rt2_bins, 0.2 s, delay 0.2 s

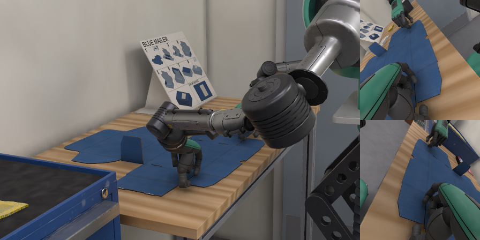R 360 -155 3, 2 7 -100, 23 97 8, 29, tips 16 16 107, 16 78 108, 6 43 74, -10 40 66, -22 39 60. L 377 210 3, 0 -8 -100, -12 99 -8, 30, tips 16 -16 107, 16 -78 108, 6 -43 74, -10 -40 66, -21 -39 60. Base. Camera -150 1273 484, 45 -86 -26, -89 -45 -3

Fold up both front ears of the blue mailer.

0 128 129 128 128 128 128 177 128 128 128 128 128 128 128 128 128 128 128 128 128 128 128 127 126 128 128 128 128 176 128 128 128 128 128 128 128 128 128 128 128 128 128 128 128 128 128 128
